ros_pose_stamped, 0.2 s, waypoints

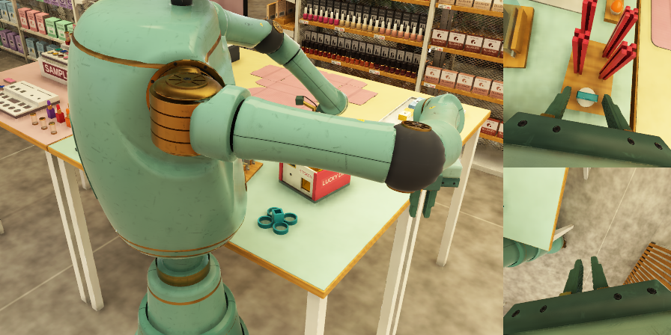R 494 -118 222, 0 0 -100, 98 -20 0, 16. L 372 529 42, -41 40 -82, 70 71 0, 58. Base. Camera 67 -912 831, 9 85 -52, 99 -11 0
right_pose: {position: {x: 0.4936, y: -0.1181, z: 0.2219}, orientation: {x: 0.775, y: 0.632, z: 0.001, w: 0.001}}
right_gripper: {position: 0.0160}
left_pose: {position: {x: 0.3721, y: 0.5292, z: 0.0420}, orientation: {x: -0.361, y: -0.882, z: -0.113, w: 0.279}}
left_gripper: {position: 0.0579}
base: {forward: 0.0000, left: 0.0000, turn_left: 0.000}

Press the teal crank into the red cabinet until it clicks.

right_pose: {position: {x: 0.4937, y: -0.1182, z: 0.2219}, orientation: {x: 0.775, y: 0.632, z: 0.000, w: 0.001}}
left_pose: {position: {x: 0.3715, y: 0.5299, z: 0.0405}, orientation: {x: -0.362, y: -0.882, z: -0.114, w: 0.278}}
base: {forward: 0.0001, left: -0.0001, turn_left: -0.001}
